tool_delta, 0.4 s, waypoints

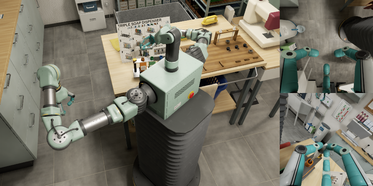R -28 1004 1353, -79 14 -59, -61 -9 79, 7, tips 0 -19 146, 7 4 146, -7 4 147. L -421 916 745, 0 100 0, 73 0 68, 44, tips 0 30 132, 26 -15 133, -26 -15 133. Base. Camera 1231, -3 74 67, 100 4 0

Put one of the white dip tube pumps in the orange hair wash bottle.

R468498504500500500493t500506498i497496498m503496498 L500500500500500500499t500500500i500500500m500500500 B500500500
